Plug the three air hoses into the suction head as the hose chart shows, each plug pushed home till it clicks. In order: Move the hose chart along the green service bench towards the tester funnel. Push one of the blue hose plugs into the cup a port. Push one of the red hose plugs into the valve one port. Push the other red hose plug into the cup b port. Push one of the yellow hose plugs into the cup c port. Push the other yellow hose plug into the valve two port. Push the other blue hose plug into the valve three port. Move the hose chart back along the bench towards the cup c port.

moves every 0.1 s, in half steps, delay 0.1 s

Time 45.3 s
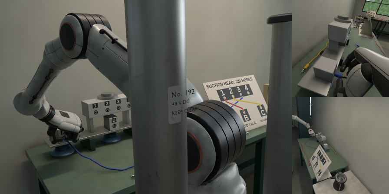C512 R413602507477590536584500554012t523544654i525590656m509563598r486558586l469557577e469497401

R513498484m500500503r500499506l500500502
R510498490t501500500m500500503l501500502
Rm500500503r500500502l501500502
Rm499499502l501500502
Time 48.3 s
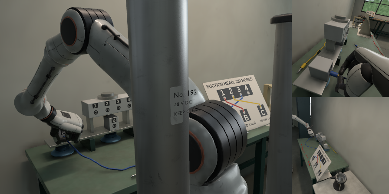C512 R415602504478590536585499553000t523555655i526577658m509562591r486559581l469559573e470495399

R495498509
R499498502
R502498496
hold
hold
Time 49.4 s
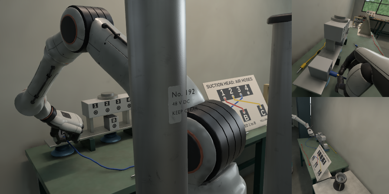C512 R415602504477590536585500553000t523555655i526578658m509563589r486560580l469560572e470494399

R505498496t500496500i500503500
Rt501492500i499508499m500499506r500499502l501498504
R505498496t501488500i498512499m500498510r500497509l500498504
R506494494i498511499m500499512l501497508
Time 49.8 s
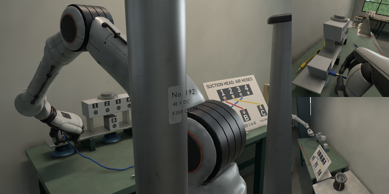C512 R415602503477590536584500554003t523548655i525584657m509562592r486559581l469558574e470493399

R507492492m500500509r500499505l500499505
R511484488m500501506r500500503l500500504
R514478483r500500503l501500502
R516476479t500501500m500500502l501500502
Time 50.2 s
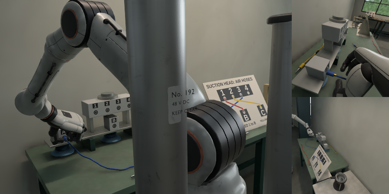C512 R417600501477590537584500554016t524540655i524593657m509562603r486557589l469557580e471491397

R517476477i500499500m500500502r500500503l501500502
R515480481r500500503l500500502
R510484485
R507492492l501499501
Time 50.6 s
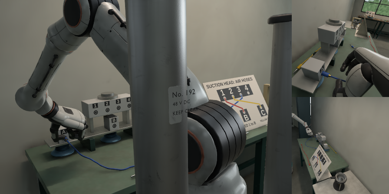C512 R420596497477590537584500554015t524541655i524593657m509562605r486557593l469557583e474485394

Rl501499501
hold
hold
R519498499506494501500
R536500497513486505500
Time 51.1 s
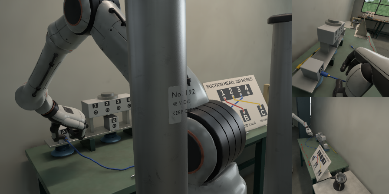C512 R420595496477590536584500554015t524541655i524593657m509562605r486557594l470556584e475484393

R551500494517480507500
R555500491519478508500
R558500490518478510500
R555500491514478508500
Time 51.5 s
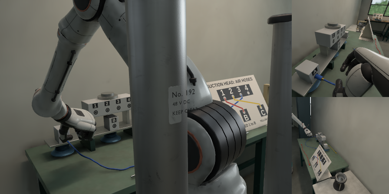C512 R429596496469585543577496564015t524541655i524593657m509562605r486557594l470556584e482477390

R555500491512478507500
R550500491511480508500
R550500491510480507500
R548500492508480507500
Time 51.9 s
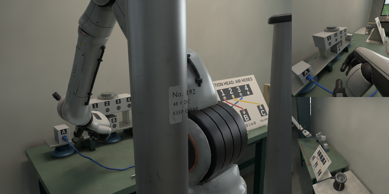C512 R439596494457578545565493575015t524541655i524593657m509562605r486557594l470556584e491471389

R548498492506480506500
R548498492507478504500
R548496492507478504500
R549498490504478505500
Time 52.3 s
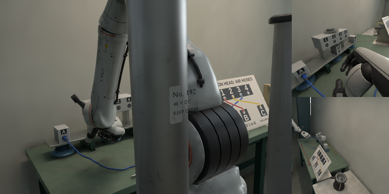C512 R448595493447574541553491584015t524541655i524593657m509562605r486557594l470556584e499468389

R549498490504476505500
R550498491503474504500
R550496491504474502500
R553496490504472502500
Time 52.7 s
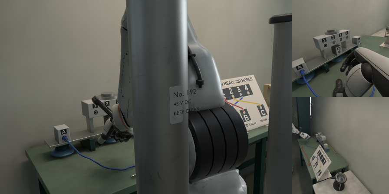C512 R458595491439572533537489592015t524541655i524593657m509562605r486557594l470556584e508467391

R551496489502472501500
R554498488500472500500
R556496489501468498500
R559496489500466496500
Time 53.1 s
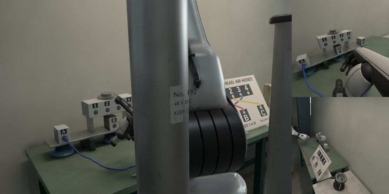C512 R469595488433571521518488598015t524541655i524593657m509562605r486557594l470556584e518466393

R558496486499466493500
R560498487499466490500
R558500486499464488500
R556500485498464487500
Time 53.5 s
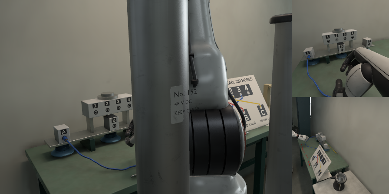C512 R482595484434575504493488599015t524541655i524593657m509562605r486557594l470556584e528467395

R556502485497464485500
R552504485498464483500
R546510482498464483500
R543518480498466483500
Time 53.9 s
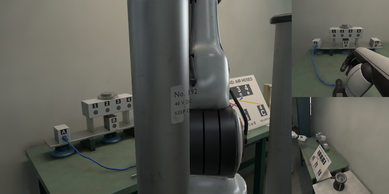C512 R494596480443581487466492594015t524541655i524593657m509562605r486557594l470556584e534469397

R529536475498468483500
R513554471498470483500
R495556475499480490500
R484546482
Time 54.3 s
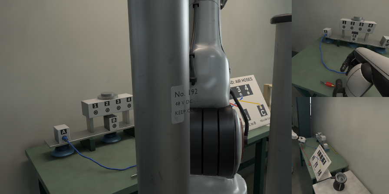C512 R502605474458587473445499583015t524541655i524593657m509562605r486557594l470556584e536472402

R488526489501500498500
R494508494
hold
hold
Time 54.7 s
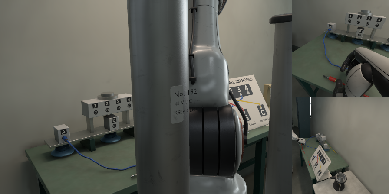C512 R500611471461587472442500581015t524541655i524593657m509562605r486557594l470556584e536475405

hold
hold
R498498499
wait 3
R496506495
R490514493500502500500
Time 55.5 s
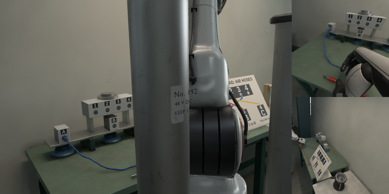C512 R499611471461588472442500581015t524541655i524593657m509562605r486557594l470556584e536475405

R483524489500504500500
R483528486500506500500
R484532487
R487532491502504501500
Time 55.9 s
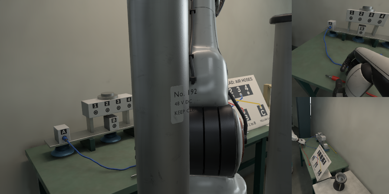C512 R496617469460588473444501583015t524541655i524593657m509562605r486557594l470556584e535476407

R491530491
R497524494
R497516496
R498510499
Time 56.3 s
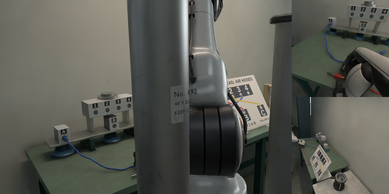C512 R494623468459587473446500584015t524541655i524593657m509562605r486557594l470556584e535479410

hold
R501500498
hold
Rt500499500
Rt500502500i500497500
Rt500504500i500495500
R501502498i501495500
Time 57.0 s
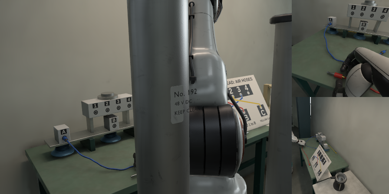C512 R494624468459588474446500584013t524542655i524591657m509562605r486557594l470556584e535480411

Rt500504500i501495500
R499504497i501495500
Ri500495500
R498502499t499502500i500495500
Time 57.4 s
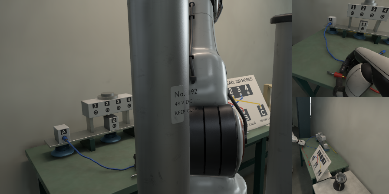C512 R494624468459588474446500584006t525546654i526585656m509562605r486557594l470556584e535480411

Rt499503500i500495500
Rt499504500i500495500
R499502497t499499500i500499500
Rt500505498i501495497m500500498r500500498l500500499
Rt501510495i502490494m500499495r500500496l501500496
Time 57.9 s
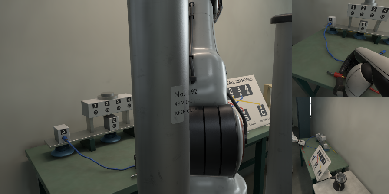C512 R494624468459588474446500584002t525548655i526581657m509562605r486557594l470556584e535480411

Rt501515493i503486492r500500496
Rt501514494m500500495r500500496l501501496
Rt501515494i502487493m500500495r500500496l501501496
Rr500500496
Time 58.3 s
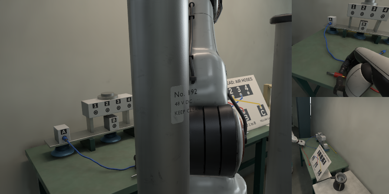C512 R494625468459588474446500584000t525549653i527579655m509561600r486557590l470556580e535480412

Rm500500496r500501496l500501497
R501498498t501517493i503484492m500500496r500501496l500501497
R501490498t503523489i505479487m500500496r500501496l500501497
R500478500t502522490i504480488m500500496r500501496l500501497
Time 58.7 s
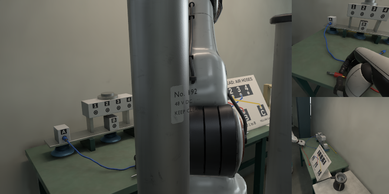C512 R494625468459588474446500584000t525549653i526579656m509561595r486557585l470558576e535480411

R499454502500502500500t502518492i503482491m500501496r500501496l500501497
R496432503497506501500t502514494i503486493m500501496r499501496l500501497
R491426509496516500500t502512495i500488494m500501497r499502498l500501498
R483432518493528501500t503516492i497487493m500502498
